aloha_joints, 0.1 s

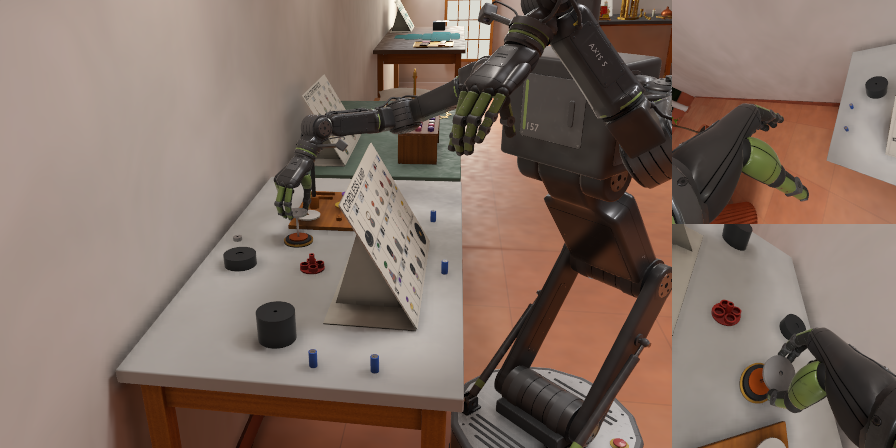R joints 15 63 -10 89 71 -59 -13, 492 -459 89, 1 0 -100, 97 26 1, 49, tips 15 15 124, 24 78 126, 6 80 125, -10 43 56, -22 42 51. L joints 87 30 -36 89 51 -115 33, 549 214 436, 0 0 -100, -100 0 0, 96, tips 15 12 123, 21 -106 124, 4 -106 125, -13 -107 122, -28 -104 102. Torso joints 423. Base. Camera 1270 868 708, -52 -76 -40, -82 57 -3
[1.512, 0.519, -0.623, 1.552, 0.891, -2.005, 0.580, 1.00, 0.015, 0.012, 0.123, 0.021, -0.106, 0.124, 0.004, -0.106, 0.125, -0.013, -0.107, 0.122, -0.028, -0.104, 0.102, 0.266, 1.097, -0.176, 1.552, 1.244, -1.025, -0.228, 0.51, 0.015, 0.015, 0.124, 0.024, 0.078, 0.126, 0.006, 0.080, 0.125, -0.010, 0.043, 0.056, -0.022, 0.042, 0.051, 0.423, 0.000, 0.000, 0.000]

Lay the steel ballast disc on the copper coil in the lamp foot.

[1.512, 0.519, -0.623, 1.552, 0.891, -2.005, 0.580, 1.00, 0.015, 0.012, 0.123, 0.021, -0.106, 0.124, 0.004, -0.106, 0.125, -0.013, -0.107, 0.122, -0.028, -0.104, 0.102, 0.260, 1.090, -0.177, 1.544, 1.241, -1.015, -0.236, 0.35, 0.016, 0.032, 0.121, 0.023, 0.069, 0.124, 0.006, 0.071, 0.123, -0.010, 0.043, 0.056, -0.021, 0.042, 0.051, 0.423, 0.000, 0.000, 0.000]
